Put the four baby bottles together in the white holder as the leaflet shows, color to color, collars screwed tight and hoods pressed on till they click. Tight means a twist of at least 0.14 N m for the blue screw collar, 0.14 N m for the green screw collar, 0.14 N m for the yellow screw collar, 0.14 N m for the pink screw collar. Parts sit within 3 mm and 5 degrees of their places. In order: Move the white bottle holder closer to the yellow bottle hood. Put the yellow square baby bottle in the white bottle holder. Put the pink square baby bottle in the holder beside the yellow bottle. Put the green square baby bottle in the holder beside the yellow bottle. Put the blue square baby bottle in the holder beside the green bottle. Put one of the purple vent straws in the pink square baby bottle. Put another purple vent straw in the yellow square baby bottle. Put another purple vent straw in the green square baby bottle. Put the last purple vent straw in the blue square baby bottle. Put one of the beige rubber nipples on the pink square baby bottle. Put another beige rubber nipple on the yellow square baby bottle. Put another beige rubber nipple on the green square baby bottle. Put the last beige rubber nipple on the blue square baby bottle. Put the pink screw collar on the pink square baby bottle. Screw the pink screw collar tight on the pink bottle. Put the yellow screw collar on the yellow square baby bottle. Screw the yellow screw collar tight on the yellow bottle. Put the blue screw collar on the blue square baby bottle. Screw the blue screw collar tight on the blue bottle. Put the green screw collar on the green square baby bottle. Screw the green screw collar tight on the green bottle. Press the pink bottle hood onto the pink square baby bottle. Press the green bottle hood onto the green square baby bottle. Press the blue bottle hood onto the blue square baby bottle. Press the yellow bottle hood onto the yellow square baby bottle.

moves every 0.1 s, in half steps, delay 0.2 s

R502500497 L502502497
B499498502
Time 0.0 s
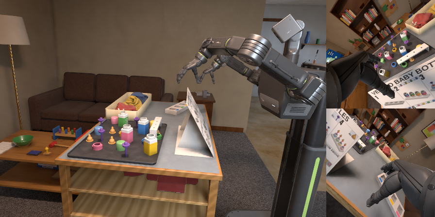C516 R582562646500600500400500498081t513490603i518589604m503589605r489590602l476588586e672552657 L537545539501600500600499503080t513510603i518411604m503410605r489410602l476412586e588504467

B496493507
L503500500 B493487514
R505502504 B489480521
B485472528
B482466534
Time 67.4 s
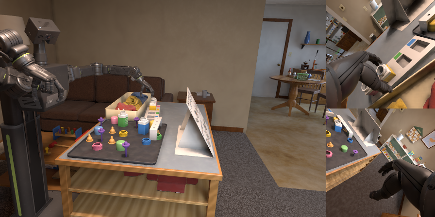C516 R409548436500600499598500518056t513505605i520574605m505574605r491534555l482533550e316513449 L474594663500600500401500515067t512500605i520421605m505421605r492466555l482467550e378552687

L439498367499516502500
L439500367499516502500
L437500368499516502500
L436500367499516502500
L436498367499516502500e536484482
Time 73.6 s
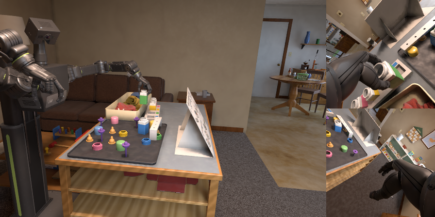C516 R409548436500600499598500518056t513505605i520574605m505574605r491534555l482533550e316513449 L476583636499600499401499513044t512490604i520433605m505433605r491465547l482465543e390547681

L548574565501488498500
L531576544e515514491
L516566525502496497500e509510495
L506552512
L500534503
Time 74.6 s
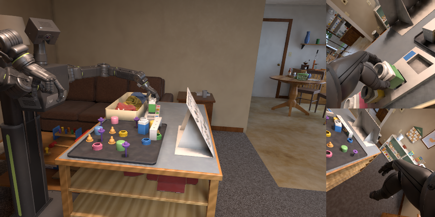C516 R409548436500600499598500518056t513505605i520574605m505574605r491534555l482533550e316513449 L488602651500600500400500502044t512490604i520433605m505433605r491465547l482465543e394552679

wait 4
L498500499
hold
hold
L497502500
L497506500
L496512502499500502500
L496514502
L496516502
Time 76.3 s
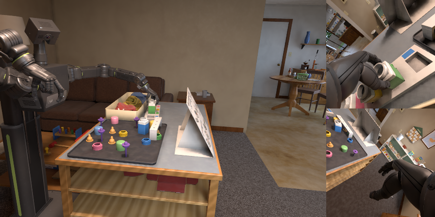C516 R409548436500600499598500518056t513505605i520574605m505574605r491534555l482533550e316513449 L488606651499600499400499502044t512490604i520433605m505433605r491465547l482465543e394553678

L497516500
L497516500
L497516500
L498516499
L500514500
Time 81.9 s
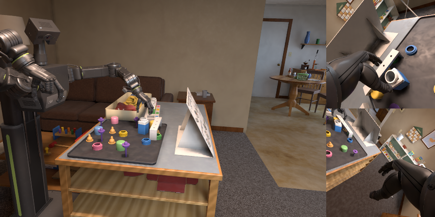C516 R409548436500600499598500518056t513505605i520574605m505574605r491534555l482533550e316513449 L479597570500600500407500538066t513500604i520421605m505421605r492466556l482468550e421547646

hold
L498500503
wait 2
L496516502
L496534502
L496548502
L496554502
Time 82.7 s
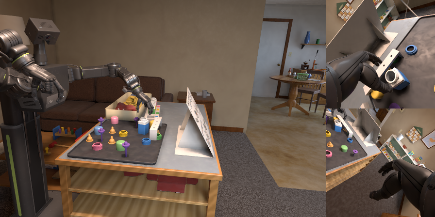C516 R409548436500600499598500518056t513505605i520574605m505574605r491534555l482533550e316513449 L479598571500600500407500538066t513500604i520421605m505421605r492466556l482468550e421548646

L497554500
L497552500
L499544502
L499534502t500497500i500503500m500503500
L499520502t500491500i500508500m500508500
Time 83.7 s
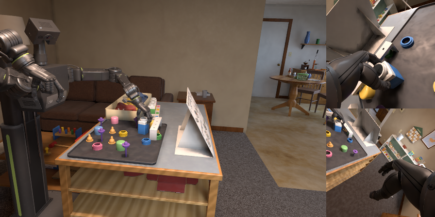C516 R409548436500600499598500518056t513505605i520574605m505574605r491534555l482533550e316513449 L479612571500600500407500538046t513491605i520432606m505432606r492466556l482468550e421555646

Li499509499m500509498r500500497l501500498
Lt502478496i499512498m500512497l501500498
L499492502r500500498e503488500
L500476503r500500498l500500498e499480502
L500450510r500500498l500500498e495468509
L501424521e490460520
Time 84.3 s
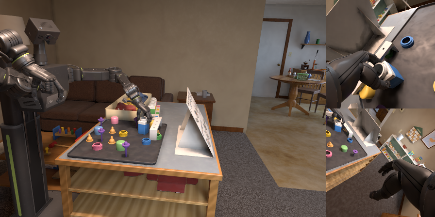C516 R409548436500600499598500518056t513505605i520574605m505574605r491534555l482533550e316513449 L479611571500600500407500538045t513489605i520432605m506432605r492466552l483467546e421554646

L504410544500498500500i499511499m499511498r500500498l500499498e484452528
L507408569500494500500
L511422594499486502500
L516440613499478502500r500499498l500499499
L516464626500472500500
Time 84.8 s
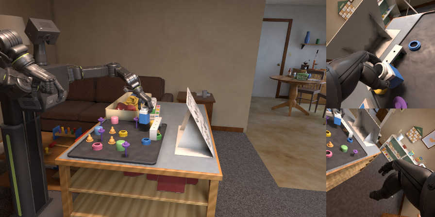C516 R409548436500600499598500518056t513505605i520574605m505574605r491534555l482533550e316513450 L480594580500600500406500535044t513489605i520432605m505432605r492467549l482466544e417546653

L515482631502470501500e456492560
L516496633502472501500e456498557
L517508635500474500500r499499499e457502553
L517520632500474500500
L516530623500474500500
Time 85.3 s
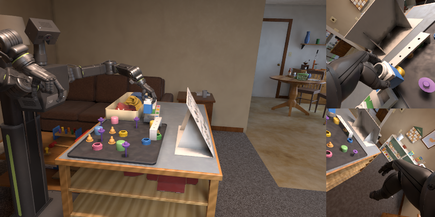C516 R409548436500600500598500518056t513505605i520574605m505574605r491534555l482533550e316513449 L484589604499600499402499518044t513489605i520432605m505432605r492466548l482465543e410545663

L513542604502478501500
L510552579503486500500
L505554552
L502544527
L499530512
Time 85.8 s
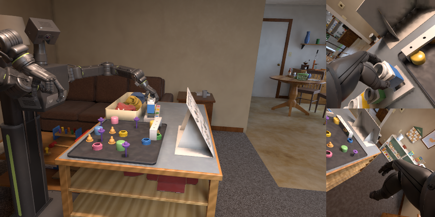C516 R409548436500600499598500518056t513505605i520574605m505574605r491534555l482533550e316513449 L487597626499600499400499503044t513489605i520432605m505432605r491465547l482465543e403549671

L498518503
hold
hold
hold
hold
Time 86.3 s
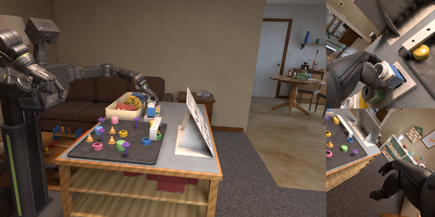C516 R409548436500600499598500518056t513505605i520574605m505574605r491534555l482533550e316513449 L487602628499600500400499502044t513489605i520432605m505432605r491465547l482465543e402551672

hold
hold
L498500499
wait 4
L497506500
L497510500497498500500
L497514500
L497516500
L497516500
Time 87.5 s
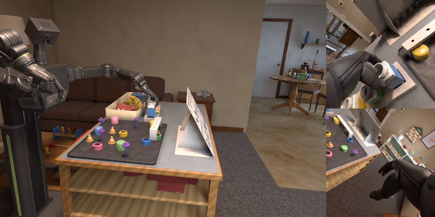C516 R409548436500600499598500518056t513505605i520574605m505574605r491534555l482533550e316513449 L487603628499600499400499502044t513489605i520432605m505432605r491465547l482465543e402551672

L497516500
L497516500
L497516500
L497516500
L497516500
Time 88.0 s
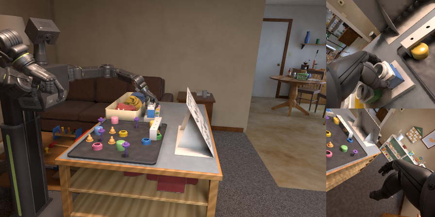C516 R409548436500600499598500518056t513505605i520574605m505574605r491534555l482533550e316513449 L487606628499600499400499501044t513489605i520432605m505432605r491465547l482465543e402553672

L497516500
L497516500
L499516502
L499516502
L499514502
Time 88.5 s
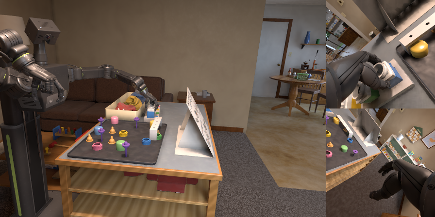C516 R409548436500600499598500518056t513505605i520574605m505574605r491534555l482533550e316513449 L487609628499600499400499501044t513489605i520432605m505432605r491465547l482465543e402554672

L497510500
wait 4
Lt501484498i499508499m500507499r500499500
Lt500495500i500502500m500502500r500499500
Lt500501500i500499500m500499500r500501500
Lt500501500i500499500m500499500r500501500
Lt500502500i500498500m500498500
Lt500502500i500498500m500498500
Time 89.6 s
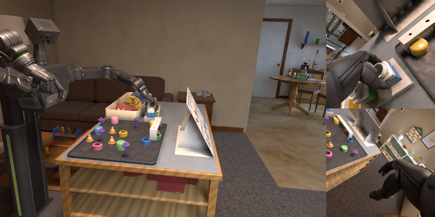C516 R409548436500600499598500518056t513505605i520574605m505574605r491534555l482533550e316513449 L487611628499600499400499501048t513491605i520430605m505430605r491465547l482465543e402555672

Lt500506500i500494500m500494500r500500501l500500501
Lt500509500i500492500m500492500r500501503l500501503
Lr500499504
Lr500501505l500501504
hold
Lr500501504l500500502
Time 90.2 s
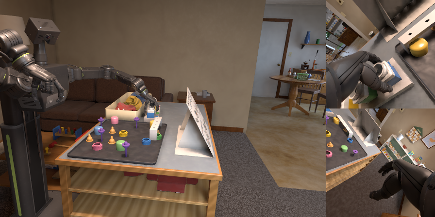C516 R409548436500600499598500518056t513505605i520574605m505574605r491534555l482533550e316513449 L487611628499600499400499501066t513501605i520421605m505421605r491466551l482466546e402555672

L497498500r500500502l500500501
Re502498501 L497482500t500499500l501500501e500484500
L496462495t500498500i500503500m500503500r500500501l501501502
L490438480t500492500i500509500m500509500
L477428457500498500500t500489500i500512500m500512500
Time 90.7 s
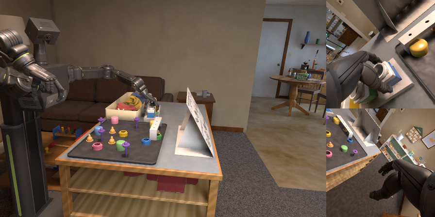C516 R409548436500600499598500518056t513505605i520574605m505574605r491534555l482533550e316513449 L487609628499600499400499501066t513500605i520422605m505422605r492466555l482467549e402553672

L461434427500494500500t500490500i500512500m500512500
L447452401500490500500t500490500i500510500m500510500
L440474385500488500500t500491500i500505500m500505500e532476464
L438490381500488500500t500500499i500501500
L438500381500488500500t500493498i500506499m500506498r500499498l500500499e547470443
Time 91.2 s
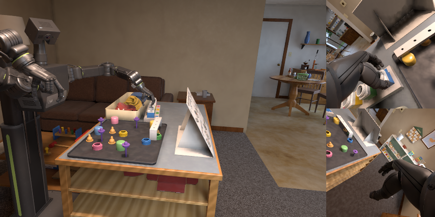C516 R409548436500600499598500518056t513505605i520574605m505574605r491534555l482533550e316513450 L479597613500600499400500497034t513485605i520438605m505438605r492467556l482467550e405549669

L441508389500490500500t500499500i500501500m500501500r500499500l500499500e546458437
L449516405500492500500t500492499i500504499m500503499r500500499l500500499e540450438
L458524427500494500500t500500501i500499501m500498501r500500501l500500501e534452440
L471526455i500499500e522470459
L484524478e514486473
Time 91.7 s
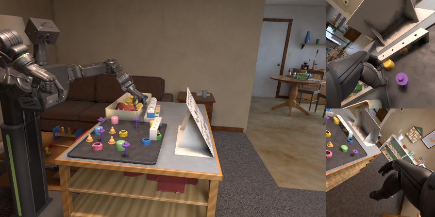C516 R409548436500600499598500518056t513505605i520574605m505574605r491534555l482533550e316513450 L469598592500600499400500490026t513480604i520442605m505441605r492466555l482467549e412543660

L495518494i500499500
L498512499
hold
L499504502
hold
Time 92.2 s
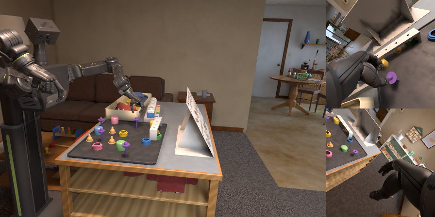C516 R409548436500600499598500518056t513505605i520574605m505574605r491534555l482533550e316513450 L467601588500600499401500489029t513482605i520440605m505440605r492466556l482467550e415540654

hold
hold
hold
L499502504
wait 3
L498504503
L498514503
L498526503502498501500
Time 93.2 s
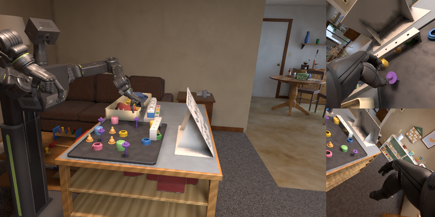C516 R409548436500600499598500518056t513505605i520574605m505574605r491534555l482533550e316513450 L467602588500600499401500489029t513482605i520440605m505440605r492466556l482467550e415540654

L498538503
L499542502
L499538502
L499526502t500496500i500503500m500503500
L497516500t500494500i500505500m500505500
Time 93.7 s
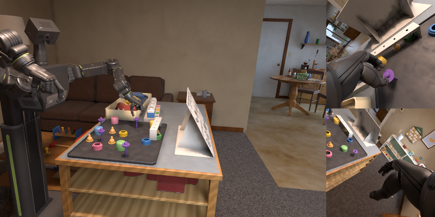C516 R409548436500600499598500518056t513505605i520574605m505574605r491534555l482533550e316513450 L467608588499600500401499488029t513482605i520440605m505440605r492466556l482467550e416542654

L497510500t500494500i500505500m500505500
Lt500495500i500505500m500505500
Lt500495500i500505500m500505500
Lt500495500i500506500m500505500
Lt500495500i500506500m500506500
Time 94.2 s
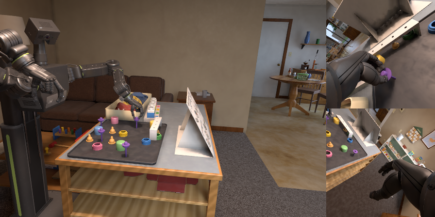C516 R409548436500600499598500518056t513505605i520574605m505574605r491534555l482533550e316513450 L467611588499600500401499488016t513475605i520446606m505446606r492466556l482467550e417544653

Lt500498500i500503500m500506500
Lt500497499m500502499
Lt501491497i499504498m500502498r500500499l500500499
Lt501485495i499507497m500504497r500500497l501500498
L499492504t501487496
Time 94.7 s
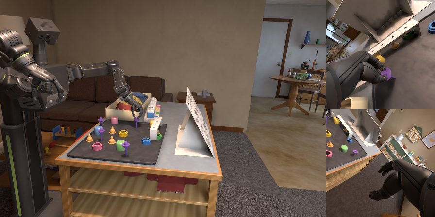C516 R409548436500600499598500518056t513505605i520574605m505574605r491534555l482533550e316513450 L467611588499600500401499488009t513472605i520450606m505451605r492466556l482467550e417544653

L499474504m500505498l501500498
L502450517r500500498l501500498
L506430538500498500500r500500498e473462532
L512424567500494500500r500500498l500500498e461464548
L518426595500488500500e450470558
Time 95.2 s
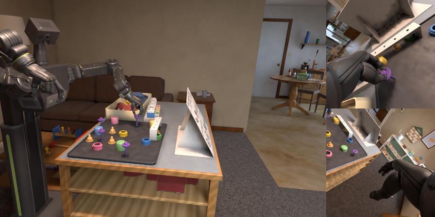C516 R409548436500600500598500518056t513505605i520574605m505574605r491534555l482533550e316513450 L468604590499600500401499488008t512471605i521451605m505451605r492466552l483467547e415541656

L520440614500486500500r500500498l500500498e444486566
L524452627500484500500t502486496i498507498m500506498r500500498e442496566
L524462632500484500500t502484494i498508497m500506497r500500498l500499498e440498562
L525466635500484500500i498509497m499507497r500499498
L523470637500484500500
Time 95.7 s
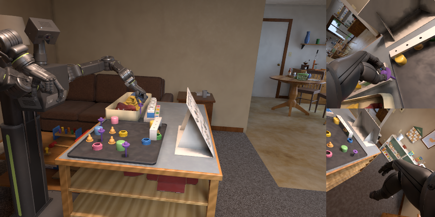C516 R409548436500600500598500518056t513505605i520574605m505574605r491534555l482533550e316513449 L471592610499600499402499480007t512471605i521450606m506451605r492466549l482467545e406538666

L525470635500484500500t503485495l500499499
L525472635500484500500r500499499
L525470635503484500500
L523470637503484500500e469500521
L523468637503484500500
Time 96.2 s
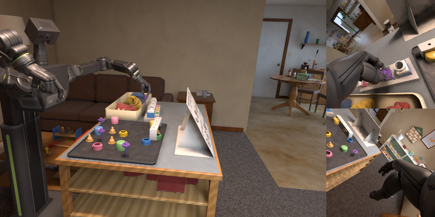C516 R409548436500600499598500518056t513505605i520574605m505574605r491534555l482533550e316513449 L478584641499600499405499468006t513470604i521450606m504452605r492465547l482465543e393541678

L525468638501484498500
L525468635501484498500
L525470635501484498500
L525472635501484498500
L524482632501484498500i497511496m501505497r499499500
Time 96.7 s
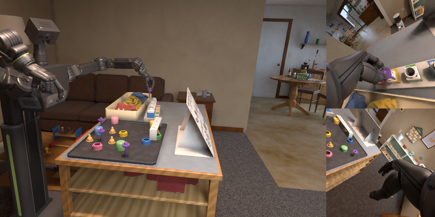C516 R409548436500600499598500518056t513505605i520574605m505574605r491534555l482533550e316513449 L483578666499600499409499459006t513470604i521450606m504452605r492465547l482465543e389541680

L525494628501482498500e522492484
L523514611503484500500
L518536585503490500500
L510546553
L505542526
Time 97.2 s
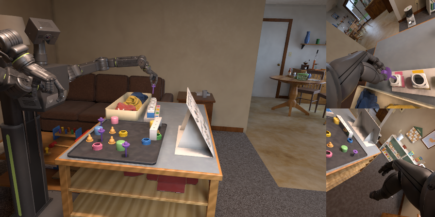C516 R409548436500600499598500518056t513505605i520574605m505574605r491534555l482533550e316513449 L488576692499600499414499449007t514470605i520450606m506452605r491464547l482465543e392541679

L500532510
Lt500489496i498509497m500503499
L498510499
hold
hold
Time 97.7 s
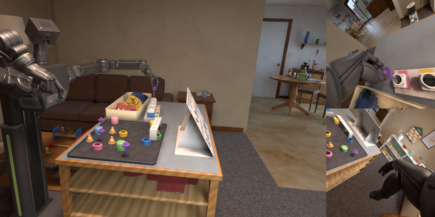C516 R409548436500600499598500518056t513505605i520574605m505574605r491534555l482533550e316513449 L489583697500600499415499448007t513471605i520450606m506452605r491464547l482465543e394543678

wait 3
L497500498
hold
L497500498
hold
hold
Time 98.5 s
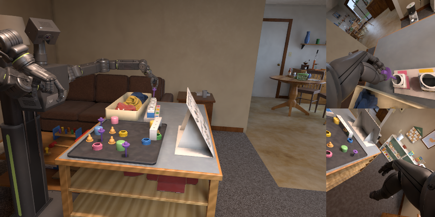C516 R409548436500600499598500518056t513505605i520574605m505574605r491534555l482533550e316513449 L489584697500600500415499448007t513471604i520450606m506452605r491464547l482465543e394544678

hold
L495514496502500497500
L492530497502500494500
L491548495503500492500
L491556498
L494558498502500497500
L496556499t502489497
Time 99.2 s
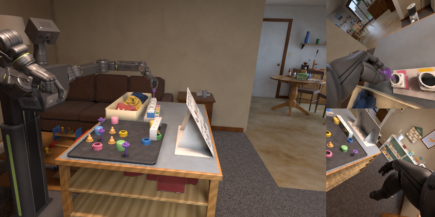C516 R409548436500600499598500518056t513505605i520574605m505574605r491534555l482533550e316513449 L488587697502600501415502448007t513471604i520450606m506452605r491464547l482465543e392545680

L497548500501500498500
L498540499
L497530498
L496524499
L497516500
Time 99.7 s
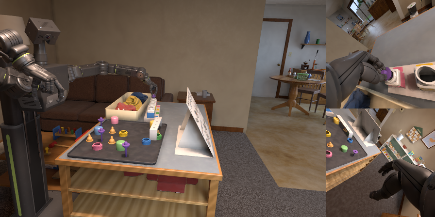C516 R409548436500600499598500518056t513505605i520574605m505574605r491534555l482533550e316513449 L488598696503600502415504448007t513471605i520450606m506452605r491464547l482465543e391549680

hold
hold
L498502499
hold
hold
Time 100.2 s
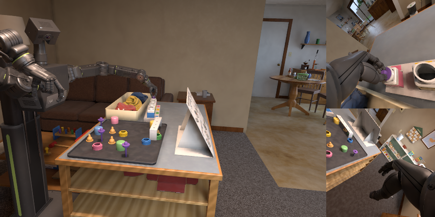C516 R409548436500600499598500518056t513505605i520574605m505574605r491534555l482533550e316513449 L488601696504600502415504448007t513471605i520450606m506452605r491464547l482465543e391550680

Lt501494498i499504498m500502499
Lt500499500i500501500m500501500
Lt500501500i500499500m500499500
Lt500502500i500499500m500498500
Lt500502500i500498500m500497500
Lt500503500i500497500m500496500
Lt500507500i499492500m500491500r500502502l500500502
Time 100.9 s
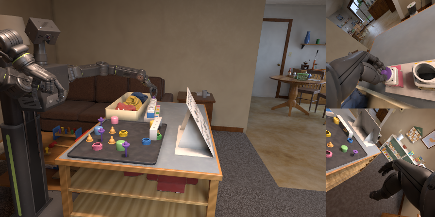C516 R409548436500600499598500518056t513505605i520574605m505574605r491534555l482533550e316513449 L488601696504600502415504448011t513473605i521448606m506450605r491464547l482465543e391550680

Lt500508500m500491500r500502503l500501503
Lm500494500r500501506l500502505
hold
Lr500500504l500500502
Ll501500501
